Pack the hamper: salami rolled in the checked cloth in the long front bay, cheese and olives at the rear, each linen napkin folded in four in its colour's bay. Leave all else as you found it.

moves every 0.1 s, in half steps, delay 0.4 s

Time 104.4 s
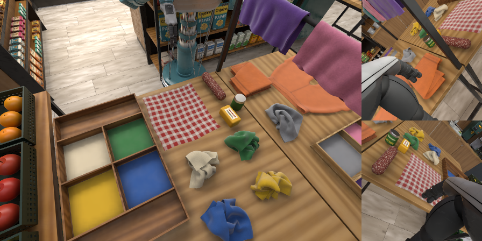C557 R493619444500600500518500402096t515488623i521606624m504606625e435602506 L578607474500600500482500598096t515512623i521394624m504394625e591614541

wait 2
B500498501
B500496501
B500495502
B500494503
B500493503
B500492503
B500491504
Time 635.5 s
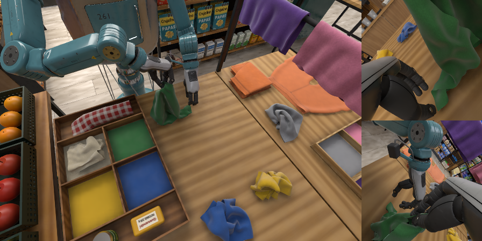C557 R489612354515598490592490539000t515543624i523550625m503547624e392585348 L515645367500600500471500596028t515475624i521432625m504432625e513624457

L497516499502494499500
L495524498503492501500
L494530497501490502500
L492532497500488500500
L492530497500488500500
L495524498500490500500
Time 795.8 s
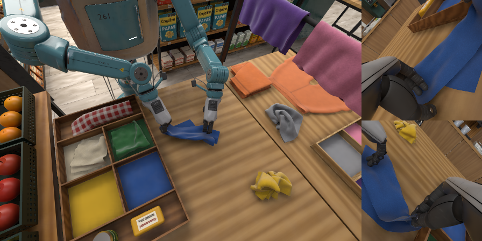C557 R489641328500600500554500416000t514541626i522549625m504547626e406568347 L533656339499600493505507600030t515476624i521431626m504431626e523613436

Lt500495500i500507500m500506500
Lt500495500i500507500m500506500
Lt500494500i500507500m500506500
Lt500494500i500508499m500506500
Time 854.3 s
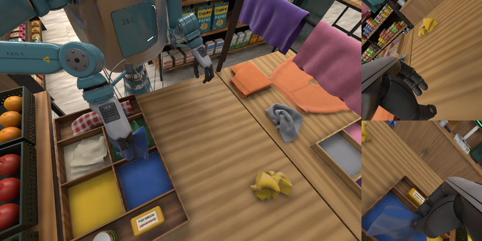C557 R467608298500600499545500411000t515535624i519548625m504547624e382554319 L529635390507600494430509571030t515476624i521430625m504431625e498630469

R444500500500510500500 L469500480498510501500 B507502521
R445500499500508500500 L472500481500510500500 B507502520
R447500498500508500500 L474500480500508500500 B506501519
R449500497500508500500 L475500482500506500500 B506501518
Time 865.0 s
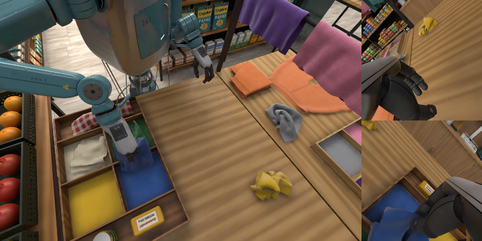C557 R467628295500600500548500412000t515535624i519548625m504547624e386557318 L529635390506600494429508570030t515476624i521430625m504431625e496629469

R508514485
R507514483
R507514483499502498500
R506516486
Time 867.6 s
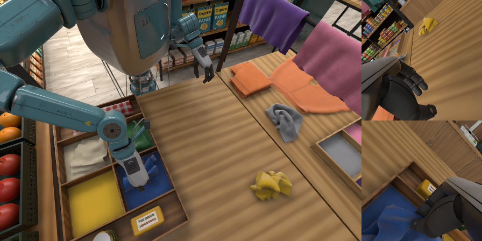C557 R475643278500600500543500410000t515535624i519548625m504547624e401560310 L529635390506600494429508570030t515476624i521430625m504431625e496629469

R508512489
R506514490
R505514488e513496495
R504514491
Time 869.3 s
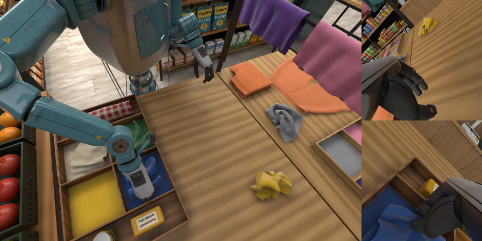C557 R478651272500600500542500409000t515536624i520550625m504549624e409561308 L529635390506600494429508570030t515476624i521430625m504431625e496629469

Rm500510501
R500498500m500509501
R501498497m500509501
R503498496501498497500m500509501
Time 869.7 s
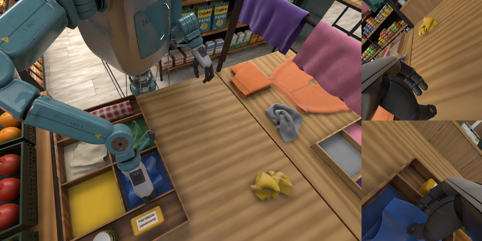C557 R478650273500600500542500409026t515525624i521569626m504563625e408561308 L529635390506600494429508570030t515476624i521430625m504431625e496629469

hold
Rm500509502
hold
R503498496m500509502
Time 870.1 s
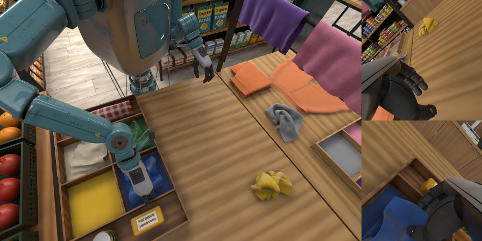C557 R477650274500600500542500409029t515524624i521570625m504567624e407561309 L529635390506600494429508570030t515476624i521430625m504431625e496629469

R502490495m500510502
R503480494m500510502
R502470495499500503500m500509502
R500464500m500499500
R500460500m500493499
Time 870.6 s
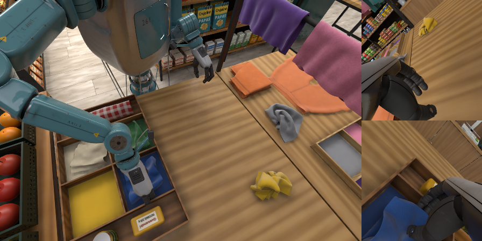C557 R477649274501600500542500409030t515524624i521570625m504569625e406561309 L529635390506600494429508570030t515476624i521430625m504431625e496629469

R498462501m500493499
R493466504503500501500
R487466509504500503500
R482468514m500499500
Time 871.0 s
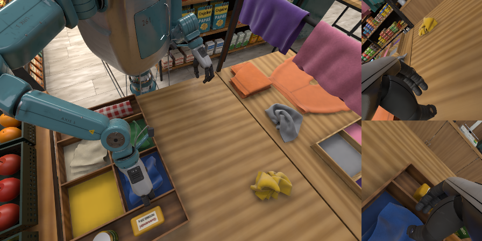C557 R478643273500600500542500409034t515524624i521570625m504575626e405560309 L529635390506600494429508570030t515476624i521430625m504431625e496629469

R479468516504500503500
R477470516
R475470517505500502500
R476472519
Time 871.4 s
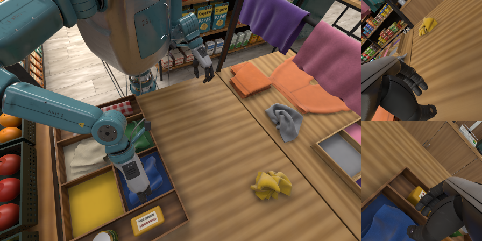C557 R476635275499600501542502409031t515524624i521570625m504570625e400558311 L529635390506600494429508570030t515476624i521430625m504431625e496629469

R477472516505500502500
R477474516506500503500
R475474517506500503500
R475476517506500503500
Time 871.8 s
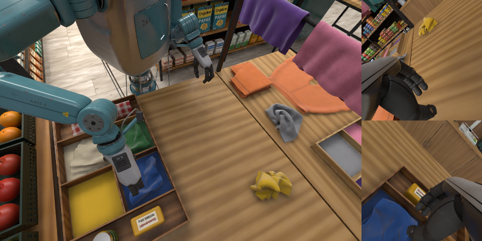C557 R470628279498600504542505409031t515524624i521570625m504569625e392557315 L529635390506600494429508570030t515476624i521430625m504431625e496629469

R474478516509500504500
R478484514
R485490510504500503500
R494494505
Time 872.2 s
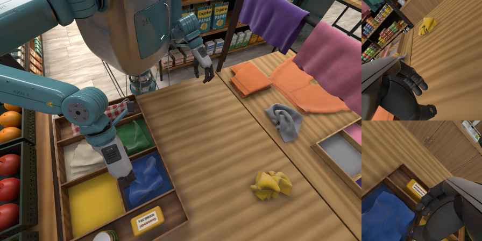C557 R465622283496600508542510410031t515524624i521570625m504569625e386556318 L529635390506600494429508570030t515476624i521430625m504431625e496629469

hold
R500500500
hold
hold
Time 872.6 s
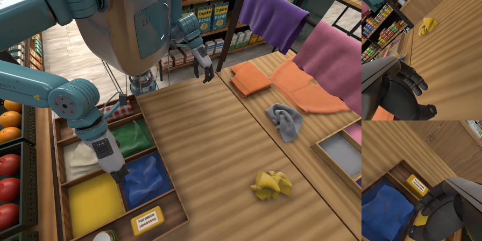C557 R461620285494599512542513410031t515524624i521570625m504569625e384556320 L529635390506600494429508570030t515476624i521430625m504431625e496629469

R514496502499498498500t500497500i500503500m500503500
R530492505498496496500
R550488510495494496500i500502500
R563488512494494497500
R567488512491494496500
R567490512491494496500
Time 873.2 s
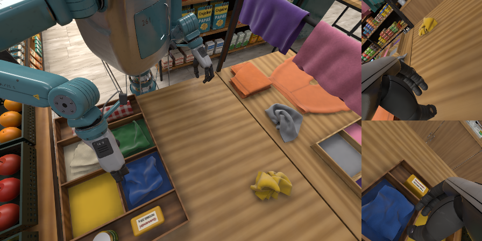C557 R463619285494599511543513411033t515523624i521571625m504571625e385556319 L529635390506600494429508570030t515476624i521430625m504431625e496629469

R567490512493492495500
R567492512493492495500
R567494512493492495500e552492478
R567496512492492493500
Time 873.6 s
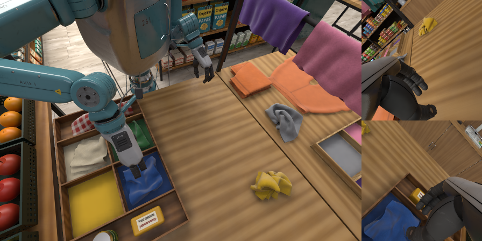C557 R476616288497600506547507412036t515521624i521572625m504572625e395556313 L529635390506600494429508570030t515476624i521430625m504431625e496629469

R566496511490494494500
R565500511491494496500
R566500511493492495500
R566500511493492495500
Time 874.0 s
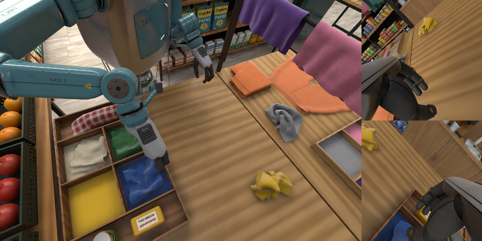C557 R491615290500600501552500415036t515521624i521572625m504572625e406554308 L529635390506600494429508570030t515476624i521430625m504431625e496629469

R566500511494496497500
R566502511496498497500
R566506511496498497500
R566510511496498497500e566502502
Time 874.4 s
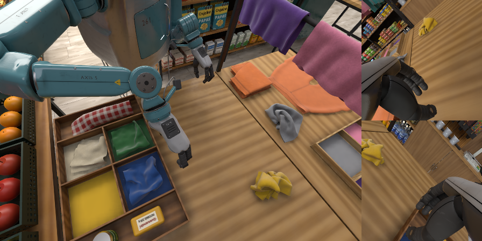C557 R506615292504600495557493418036t515521624i521572625m504572625e419554306 L529635390506600494429508570030t515476624i521430625m504431625e497629469

R565512509498498496500e568500505
R565512509498498496500
R565516509496498497500
R567520508496500497500
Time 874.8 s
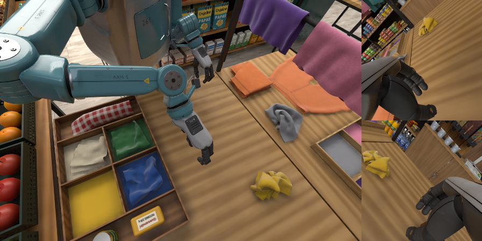C557 R518615294506600492558490419036t515521624i521572625m504572625e430555305 L529635390506600494429508570030t515476624i521430625m504431625e497629469

R566522506496500497500
R565524507495498496500
R565526509
R563524508496498497500
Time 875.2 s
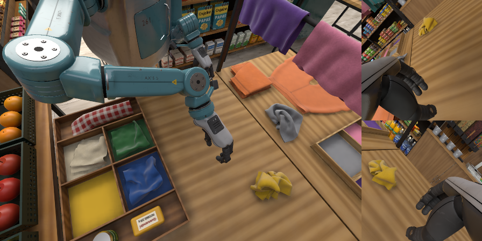C557 R534619296508599490559487420036t515521624i521572625m504572625e448557308 L529635390506600494429508570030t515476624i521430625m504431625e497629469

R551522507e549510524
R536516504
R519508501498500496500
hold
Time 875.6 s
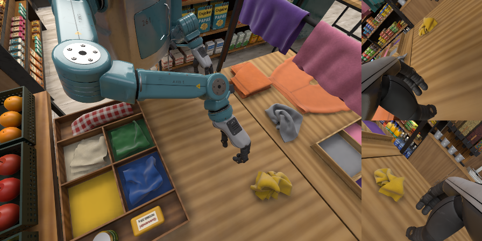C557 R549624298509599488559485421036t515521624i521572625m504572625e461561313 L529635390506600494429508570030t515476624i521430625m504431625e497629469

R500500500
hold
hold
R500498500 L500502500e516502505
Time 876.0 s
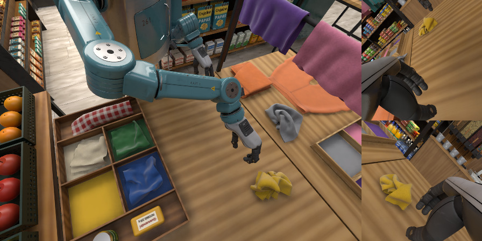C557 R555627298511599487559483421036t515521624i521572625m504572625e465562315 L529635390506600494429508570030t515476624i521430625m504431625e497629469

Re498502496 L500510500e531508507
R500498500e498508492 L500522500e523518506
Re496514488 L500530500e509528500
Re497516486 L502532499e504536498
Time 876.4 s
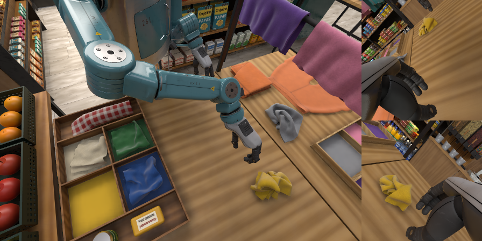C557 R555627298511598486559483421036t515521624i521572625m504572625e465562315 L529635390506600494429508570030t515476624i521430625m504431625e498629470

Re497518486 L502534499e503538496
Re498518488 L500532500e503536496
R500500500e499516489 L498528501e501530497
R500502500e500512491 L500520500e501524497
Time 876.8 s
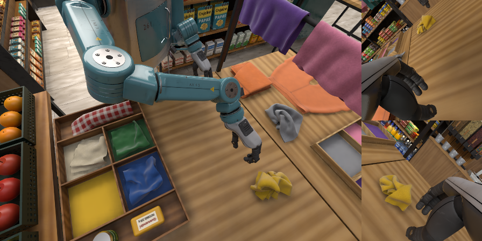C557 R555627299511598487559483421036t515521624i521572625m504572625e465564314 L529640390506600494429508570030t515476624i521430625m504431625e501633471

Re500508496 L500510500e501514497
hold
hold
hold
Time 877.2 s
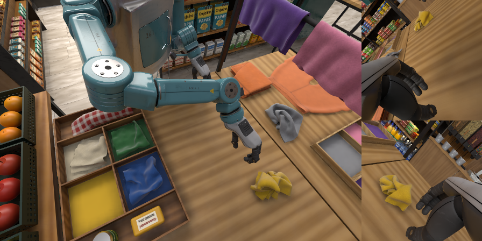C557 R555627298511598486559482421036t515521624i521572625m504572625e464568310 L529647390506600494429508570030t515476624i521430625m504431625e501641470

hold
R504508498497498499500t500498500i500502500m500502500
R510514497496498497500
R515522494494496497500
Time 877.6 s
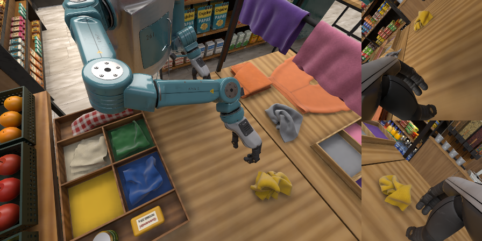C557 R555627298511598486559482421036t515521624i521572625m504572625e464569310 L529647390506600494429509570030t515476624i521430625m504431625e501642470

R519526493492496493500
R520528492491496491500
R519530493489496492500
R520528492489494492500
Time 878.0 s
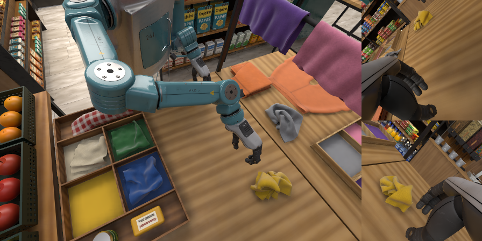C557 R557629298513598484560479423040t515520624i521574626m504574625e466571311 L529647390506600494429508570030t515476624i521430625m504431625e501642470

R521530493491494491500
R521528493491496491500
R520528492489496492500
R520530492489496492500
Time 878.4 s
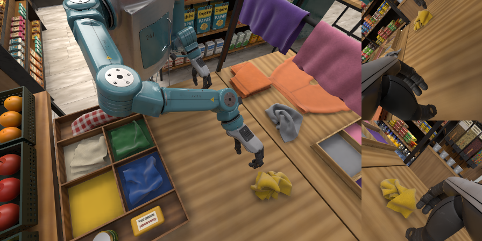C557 R562635296519596477561470427040t515519624i521574626m504574625e468576313 L529647390506600494429508570030t515476624i521430625m504431625e501642470

R520528494491494491500
R515524494492496493500e513514511
R512516496495498496500e512508510
R505508497496498497500
